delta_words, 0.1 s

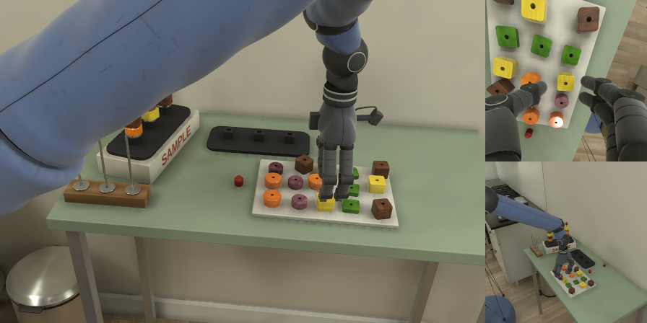R 178 602 832, -1 100 -3, 5 -3 -100, 54, tips 0 -43 177, 15 33 178, -15 33 178. Base. Camera 674, 1 56 83, 100 -1 0

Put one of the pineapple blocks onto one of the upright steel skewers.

R right 1 down 1 tipaway 0 close 10t500508500i500499500m500499500 B500500500
